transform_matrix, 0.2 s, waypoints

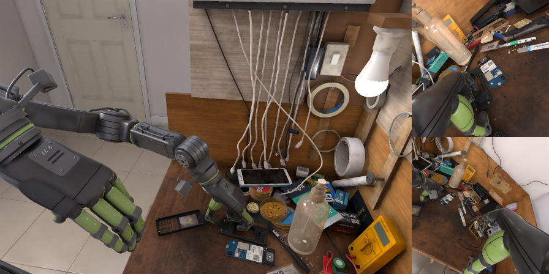R 472 -14 1019, 0 0 -100, 100 0 0, 96, tips 15 -12 123, 21 106 124, 4 106 125, -13 107 122, -28 104 102. L 649 203 761, -1 -10 -99, -99 16 0, 30, tips 16 -16 107, 16 -78 108, 6 -44 74, -10 -40 66, -21 -39 59. Camera 656 -218 1309, -13 83 -54, 99 15 0
right matrix: 0.001 1.000 -0.002 0.472 1.000 -0.001 -0.002 -0.014 -0.002 -0.002 -1.000 1.019; gripper: 0.096; thumb: 0.015 -0.012 0.123; index: 0.021 0.106 0.124; middle: 0.004 0.106 0.125; ring: -0.013 0.107 0.122; little: -0.028 0.104 0.102
left matrix: -0.158 -0.987 -0.013 0.649 -0.982 0.159 -0.100 0.203 0.101 -0.003 -0.995 0.761; gripper: 0.030; thumb: 0.016 -0.016 0.107; index: 0.016 -0.078 0.108; middle: 0.006 -0.044 0.074; ring: -0.010 -0.040 0.066; little: -0.021 -0.039 0.059

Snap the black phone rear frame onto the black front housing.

right matrix: 0.001 1.000 -0.001 0.472 1.000 -0.001 -0.001 -0.013 -0.001 -0.001 -1.000 1.019
left matrix: -0.159 -0.987 -0.012 0.649 -0.982 0.159 -0.101 0.203 0.101 -0.004 -0.995 0.759; gripper: 0.022; thumb: 0.017 -0.021 0.107; index: 0.016 -0.072 0.108
